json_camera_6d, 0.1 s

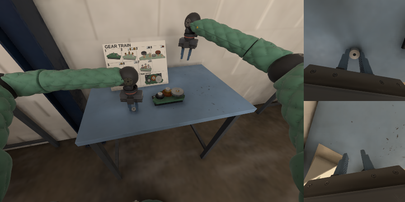R 234 -306 787, 0 73 68, 86 34 -37, 35. L -103 45 635, 0 74 68, 100 3 -3, 27. Camera 483, 0 -73 -68
{"right": {"position": [0.234, -0.306, 0.787], "rotation": [0.507, -0.584, 0.634, 0.862, 0.344, -0.372], "gripper": 0.035}, "left": {"position": [-0.103, 0.045, 0.635], "rotation": [0.039, -0.677, 0.735, 0.999, 0.028, -0.028], "gripper": 0.027}}

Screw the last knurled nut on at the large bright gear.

{"right": {"position": [0.234, -0.306, 0.787], "rotation": [0.507, -0.584, 0.634, 0.862, 0.345, -0.372], "gripper": 0.035}, "left": {"position": [-0.103, 0.026, 0.620], "rotation": [0.039, -0.677, 0.735, 0.999, 0.028, -0.028], "gripper": 0.000}}
